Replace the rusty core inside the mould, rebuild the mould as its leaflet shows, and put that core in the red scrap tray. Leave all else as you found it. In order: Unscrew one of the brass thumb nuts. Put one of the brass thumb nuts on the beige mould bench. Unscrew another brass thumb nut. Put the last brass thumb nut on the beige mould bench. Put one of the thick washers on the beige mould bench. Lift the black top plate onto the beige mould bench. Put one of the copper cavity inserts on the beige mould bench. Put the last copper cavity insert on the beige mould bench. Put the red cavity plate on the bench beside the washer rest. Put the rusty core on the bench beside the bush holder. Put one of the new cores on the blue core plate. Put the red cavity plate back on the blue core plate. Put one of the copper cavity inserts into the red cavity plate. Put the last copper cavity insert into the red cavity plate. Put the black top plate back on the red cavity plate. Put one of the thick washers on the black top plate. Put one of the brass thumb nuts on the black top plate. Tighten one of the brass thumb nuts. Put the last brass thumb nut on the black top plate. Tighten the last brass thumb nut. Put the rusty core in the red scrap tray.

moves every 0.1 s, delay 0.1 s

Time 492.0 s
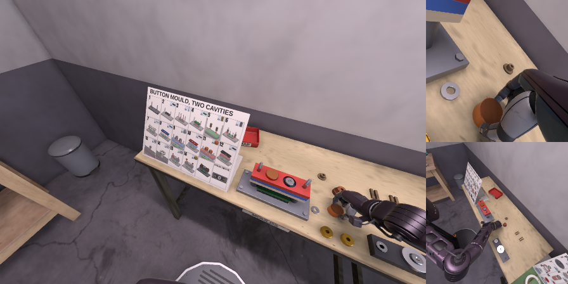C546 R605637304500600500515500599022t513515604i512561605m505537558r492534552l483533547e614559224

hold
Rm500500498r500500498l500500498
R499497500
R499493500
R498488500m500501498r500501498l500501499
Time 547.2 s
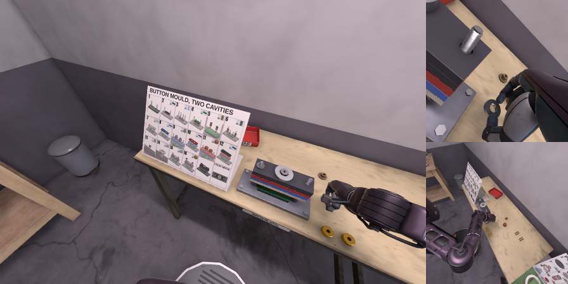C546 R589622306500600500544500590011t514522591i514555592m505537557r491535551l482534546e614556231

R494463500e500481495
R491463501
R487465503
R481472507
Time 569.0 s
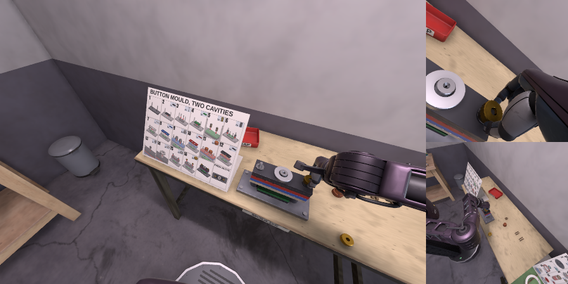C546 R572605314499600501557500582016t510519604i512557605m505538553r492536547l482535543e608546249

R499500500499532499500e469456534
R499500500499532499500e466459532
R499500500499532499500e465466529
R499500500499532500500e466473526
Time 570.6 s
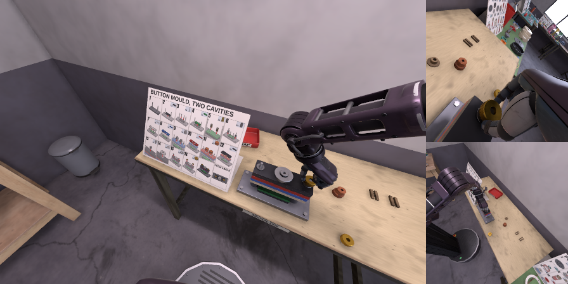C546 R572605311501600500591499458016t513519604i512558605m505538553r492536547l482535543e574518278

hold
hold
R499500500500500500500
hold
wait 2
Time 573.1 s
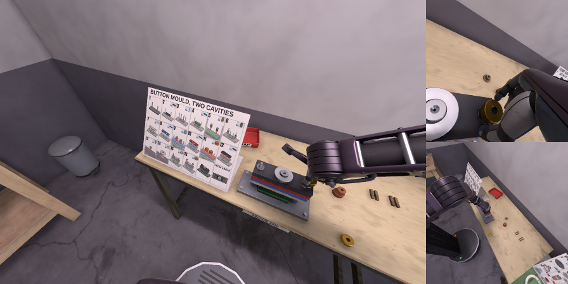C546 R572605313500600500582500558028t513512604i513567606m505537562r492534555l482533550e586516265

R499500500501461500500e544533461
R499500500500462500500e538535461
R499500500500462500500e532535461
R499500500500462500500e526533463
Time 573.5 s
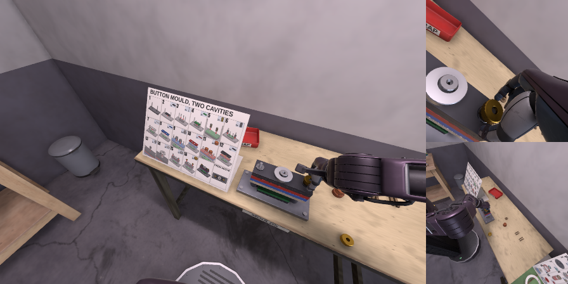C546 R571605313500600500543500590028t513512604i513567606m505537562r492534555l482533550e602527251

R499500500500461500500e521530466
R499500500500461500500e515525472
R500500500500461501500
R499499500500466501500
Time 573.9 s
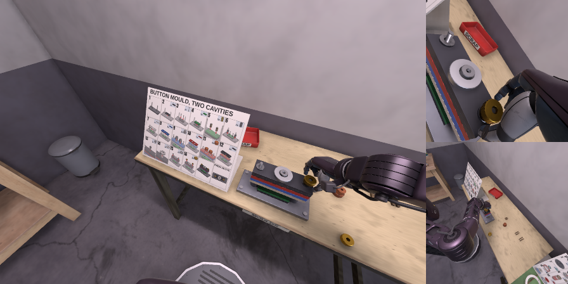C546 R571605314500600500493500600028t513512604i513567606m505537562r492534555l482533550e610538239

R499498501501480500500
R499499501501492500500
R499500500
Rt500505500i500495500
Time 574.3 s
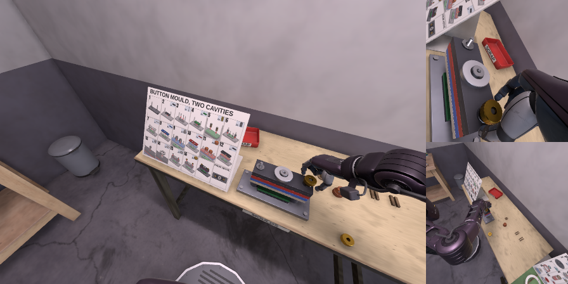C546 R571604314500600500469499595028t513512604i513567606m505537562r492534555l482533550e611539236

hold
Rt500505500i500494500
Rt500504500i500493500
Rt500504500i500493500
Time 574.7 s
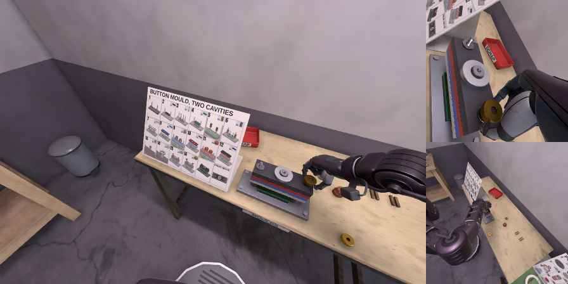C546 R571605314500600500469500595020t513517605i513561606m505537562r492534555l482533550e611539236

Rt500504500i500498499
Ri500494498
Rt500509498i501488497m500500498r500500498l500500498
Rt501514496i502483495m500500497
Rt501515496i502483495r500500497l501500498
Rm500500497l501500498
R499499499500501500500r500500498
R499499499500510500500m500500497r500500498l500500498
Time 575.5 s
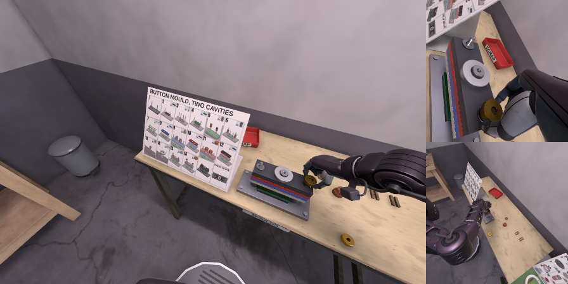C546 R571605314500600500469500595016t513519604i512558605m505537559r492534552l483533547e611539236

R499499499500521500500r500500498l500500498
R498499499500529499500
R499499500500531499500m500500498r500500498l500500498
R499500500500532500500
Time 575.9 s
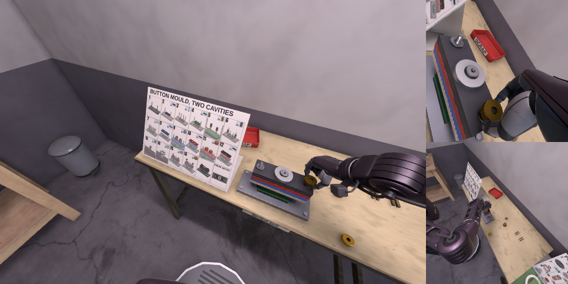C546 R571605313500600500490500600016t512519604i512558605m505537556r492533550l483533545e611540237

R499500499500532500500
R499499499500532500500m500501498r499501499l500501499
R498500500500532500500
R498500500500532500500e487488529
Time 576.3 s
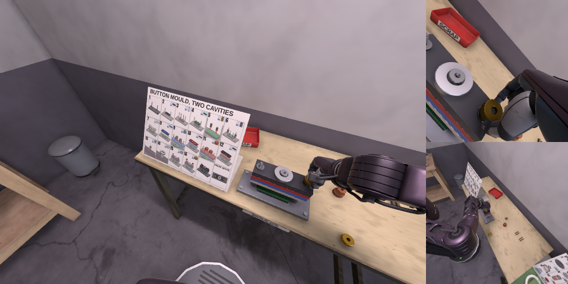C546 R572605313500600500532500595016t512519604i512558605m506537554r492534548l482533544e609540244

R498500499500532500500t501513497i502485496r500501499l500501500e480476532
R498499499500532499500t502514497e474467533
R498499499500532499500t502512497i502486497r500501499e470467532
R498499499500532500500t503514497i503484496r500501499e466467531
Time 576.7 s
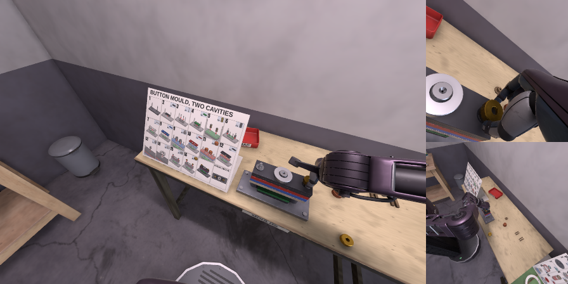C546 R572605313500600501568500574016t511519604i512558605m506538552r492535547l482535543e603534255

R499500500500532500500e463468529
R498500500499532500500i502483495e461471527
R498500500499532500500t503515496e458473525
R498500499499532500500e459477522
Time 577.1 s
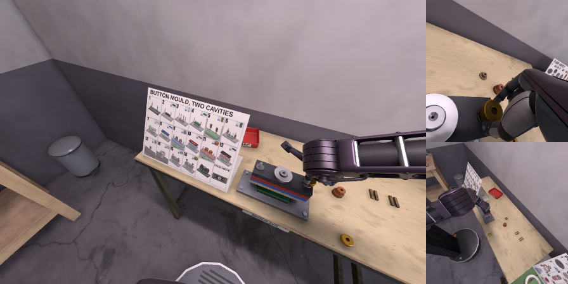C546 R572605313500600501592500539016t511519604i513557605m506538552r492536547l482535543e589522266

R498499499500533500500e467486518
R498499500500533500500
R498500500500532500500
R498500500500531500500
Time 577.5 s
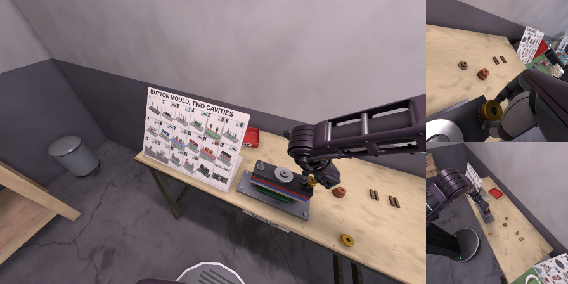C546 R572605312500600500600500497016t512519604i512557605m506538552r492536547l482535543e577516273

R498500500500531500500e492507511
R498500500500522500500
R498500500500511500500
Rt503514497i502486496
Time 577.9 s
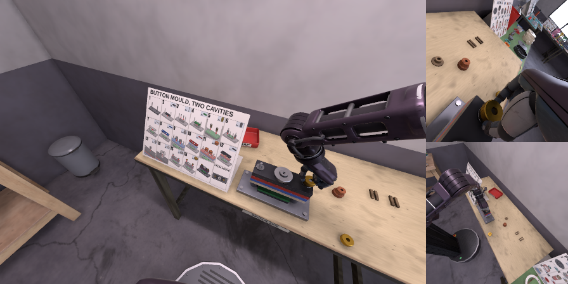C546 R572605312500600500592500460016t511519604i512557605m506538552r492536547l482535543e575519277

Rt504515497i503484496
hold
hold
Ri502484495
hold
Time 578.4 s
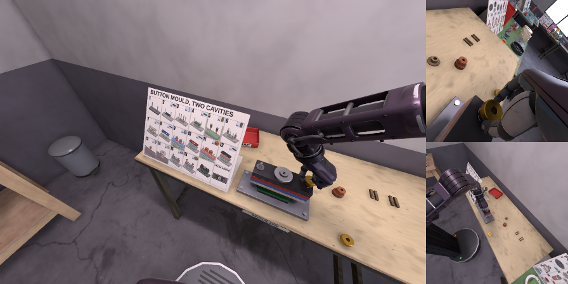C546 R572605312500600500591500458016t512519604i513557606m506538552r492536547l482535543e574519278

hold
Rt501509498i501490498
Rt500502500i500498500
Rt500498500i500502500
Rt500496500i500504500
Rt501492500i501508500m500500501r500499501l500500501
Rt501494500i501508500m500499505r500498503l500499503
Rt501497500i500504500r500499505l500499502
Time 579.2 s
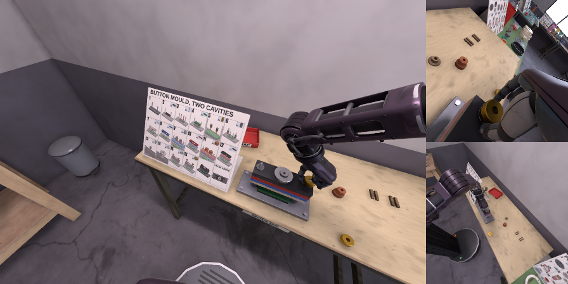C546 R572606312500600500591500458026t512513605i513565606m506538553r492535548l482535544e575519277

Rm500500505l501499504
R499499499500495500500m500500505r500500502
R499499500500482500500r500500502l500499503
R499499500500469500500m500499503
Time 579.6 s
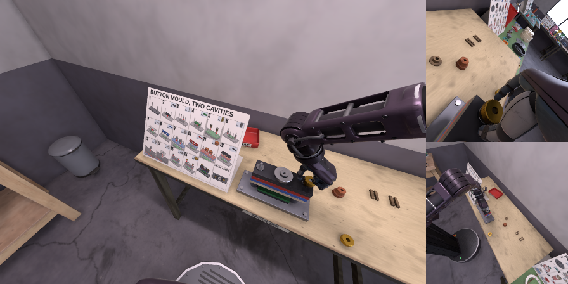C546 R572606312500600500592500462028t513511604i513567606m506537560r492534552l482533548e575519277

R499499500500462500500r500500502
R499500499500461500500r500500502l500500501e509489485
R499500499500461500500
R499499500500461500500
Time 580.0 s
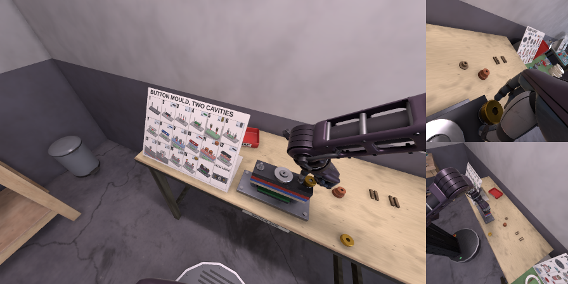C546 R572606312500600500600500510028t513511604i513567606m506536562r492534555l482533550e577516273

R498499500500462500500e526502478
R498500500500462500500e538514473
R499500500501462500500e546525468
R500499500501461500500e548531463
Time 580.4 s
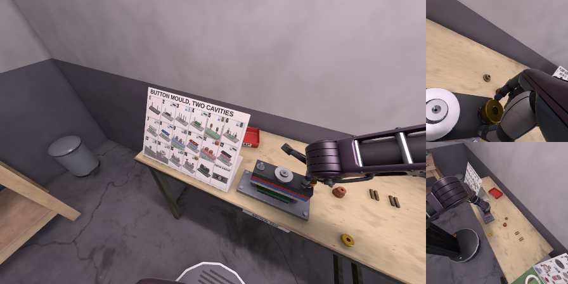C546 R572605313500600500582500557028t513511604i513567606m506536562r492534555l482533550e586516265

R500499500501461500500e544533461
R499499500500461500500e538535460
R498500500500461500500e532535461
R499500499500461500500e526533463
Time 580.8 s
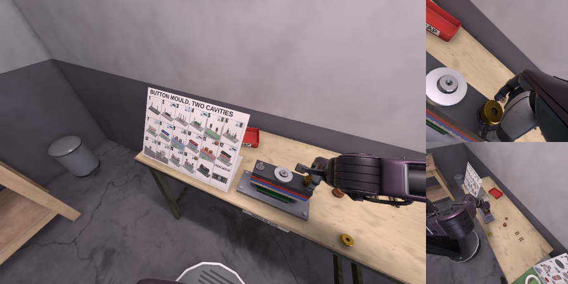C546 R572605313500600500543500590028t513511604i513567606m506536562r492534555l482533550e602528251

R500500499500461500500e520529466
R500500500500461501500e514522473
R499500500500461501500e508515480
R499499500501466501500
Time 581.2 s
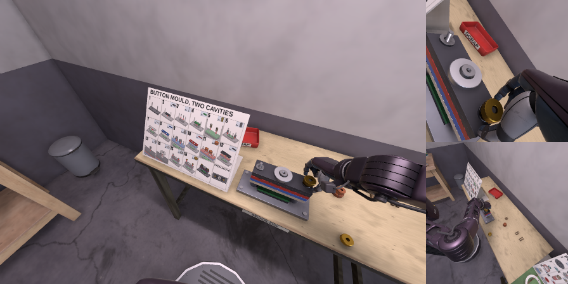C546 R571606314500600500493500600028t513511604i513567606m506536562r492534555l482533550e610539239

R498499500501480500500
hold
hold
R499500500t500505500i500495499
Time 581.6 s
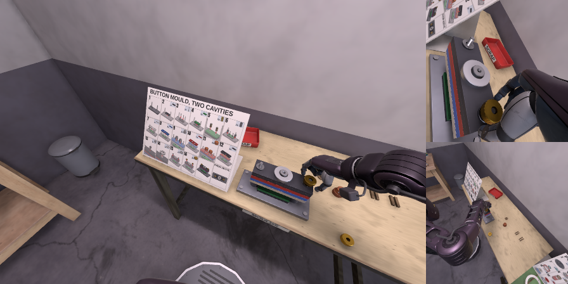C546 R571605314500600500469499595028t513511604i513567606m506536562r492534555l482533550e611540236

hold
Rt500505500i500494500
Rt500504500i500496500
Rt500504500i500496500
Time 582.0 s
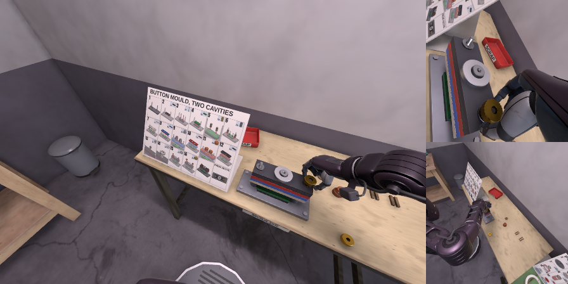C546 R571605314500600500469500595020t513517605i513561605m506536562r492534555l482533550e611540236

Rt500504500i499500500
Rt500501500i500499500
Rt500506499i501493499m500500499
Rt500510497i501488497m500500497r500500498l501500498
Rt500508498i501491498
Rt501509498i501490498m500500497r500500498
Rm500500497r500500498l501500498
Rr500500498
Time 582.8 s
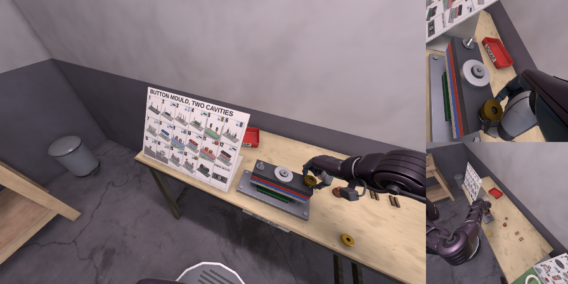C546 R571605314500600500469500595016t513519604i513559605m506536559r492534553l483533548e611540236

Rt501510498i501490498m500500497r500500498l500500498
Rr500500498l500500498
Rt501511498i501489498m500500497r500500498
R499499500500509500500r500500498l500501498
R499500500500520500500i502488497m500501498r500501498
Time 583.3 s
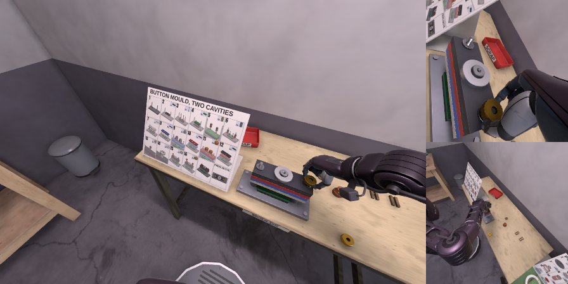C546 R571605314500600500470500595016t513520604i512559605m506536554r492534550l483533545e611540236

R499500499500529500500t501509498i501490497
R498499499500532500500t501507499i501493499l500501499
R498499500500533500500t502508498i501491498m500500501r499501499
R498500500500532500500t502510498i501489498
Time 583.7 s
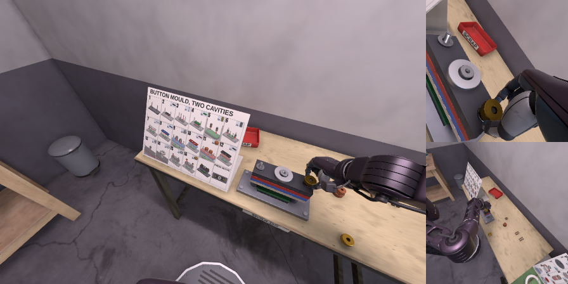C546 R571605313500600500506500600016t512519604i513559605m506537553r492535548l482534543e611541238

R498500500500532500500t502511498i501488497m500501500
R498500500500532500500t503513497i502487497e491496525
R498500500500532500500t503515496i502486496l500501500e486486529
R498500500499532500500i502485496r500501499e481476531
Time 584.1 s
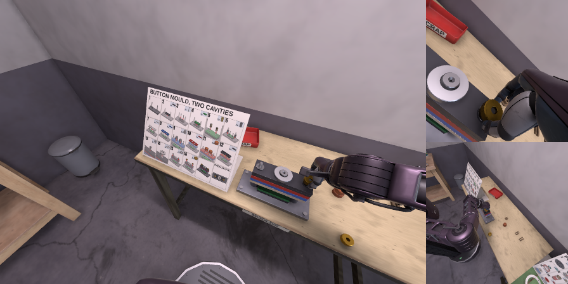C546 R572605313499600501547500588016t512519604i513558605m506538553r491535547l482535543e609542246

R498500500499532499500e475469533
R498500500499532499500e471467532
R498500500500532500500e467466531
R499500500500532500500e464467529
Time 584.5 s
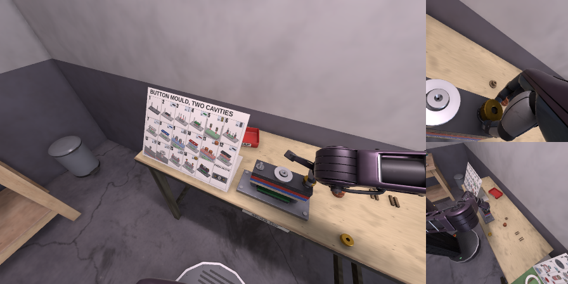C546 R572605313500600500579500562016t511520604i512558605m506538553r491536547l482535543e600532258

R499500500499532500500e461469527
R498500500499532500500e459473525
R498500500499533500500e458476523
R498500500500533500500e466486519
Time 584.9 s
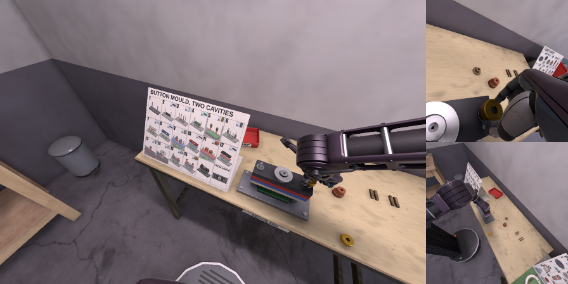C546 R572606312500600500597500525016t512520604i512558605m506538553r491536547l482535543e587520268

R498500501500533500500
R499500501500532500500
R499500500500532500500
R499500500500531500500e491505511
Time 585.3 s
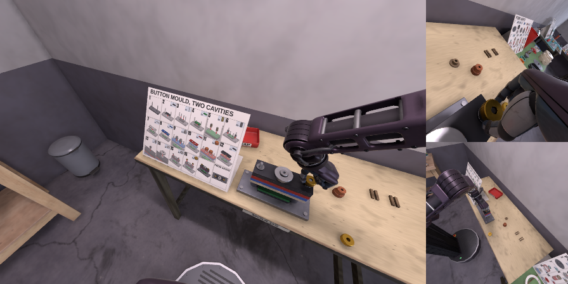C546 R572605312501600501598499482016t511520604i512558605m506538553r491536547l482535543e577518275

R499500500500523501500
hold
hold
hold
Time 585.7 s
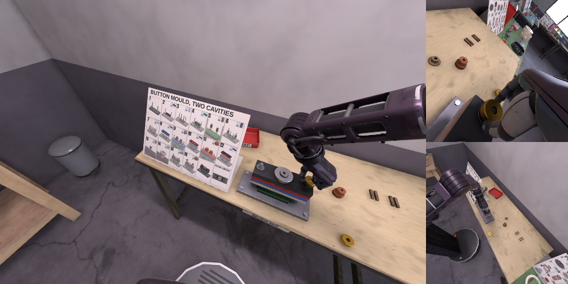C546 R572606311500600500591500458016t512520604i512558605m506538553r491536547l482535543e575520277

Rt504511498i502490498m500500499
Rt504507499i501494499
Rm500499501r500500501l500499500
R499500501t503510498i501492498
Rt503512498i502490498
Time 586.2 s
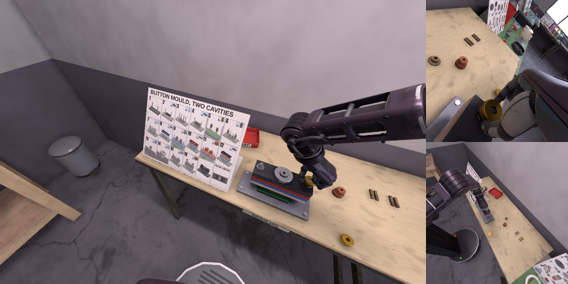C546 R572606311500600500591500458017t513519604i512558605m506538553r491536547l481535543e575520277

Rt502507499i501494499m500500499
Rt500501500i500499500r500500499
Rt500498500i500502500l500501500
Rt500496500i500504500
Rt501493500i500507500m500500502r500499501l500500501
Rm500500505
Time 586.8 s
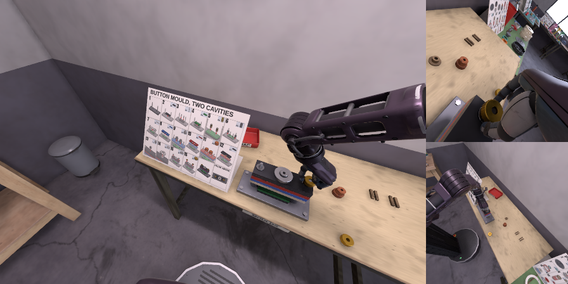C546 R572606312500600501591500458021t512516604i512562605m506537553r491536547l481535543e575520277

Rt500497500m500499507r500498505l501499503
Rm500499506r500499504l501498505
R499499499500495500500m500500504
R499499499500482499500r500500502l500500502
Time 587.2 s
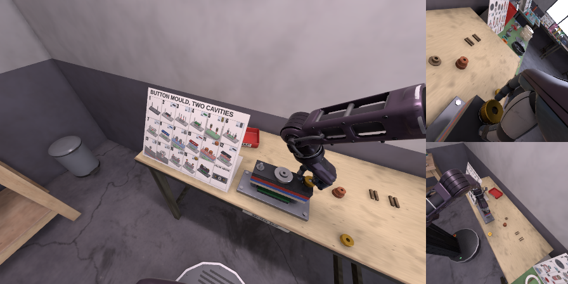C546 R572606312500600500591500459027t512512604i512567605m506536560r491534552l482533547e575520277

R499499500500469499500m500500502l500500501e503490491
R499499500500462500500r500500502l500500501
R499499499500462500500
R499499499500462500500r500500502l501500501
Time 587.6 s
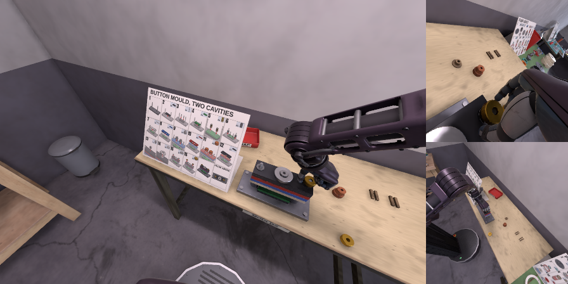C546 R572606312500600500600500497027t512512604i512567605m506536562r491534554l482533549e577517274

R499499500500462500500
R498499500500461500500e524501478
R498500499500461500500e536513473
R499500499500461500500e545524468
